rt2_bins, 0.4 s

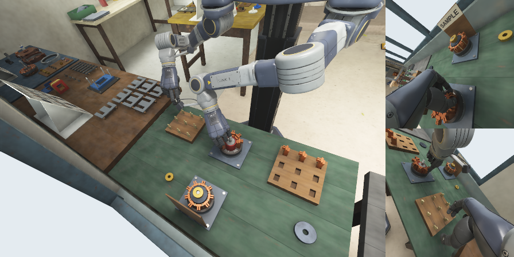R 345 -296 928, 0 0 -100, 87 50 0, 52, tips 15 14 124, 24 81 126, 6 80 125, -10 40 66, -21 39 59. L 454 -34 871, -8 17 -98, -76 -64 -5, 5, tips 15 -32 125, 15 -61 126, 6 -43 73, -10 -40 63, -22 -40 58. Base. Camera 780 165 1441, -46 -45 -77, -53 83 -17

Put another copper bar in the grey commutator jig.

0 128 128 128 128 128 128 118 128 128 128 128 128 128 128 128 128 128 128 128 128 128 128 129 127 130 128 128 128 239 128 128 128 128 128 128 128 128 128 128 128 130 129 129 129 128 128 128
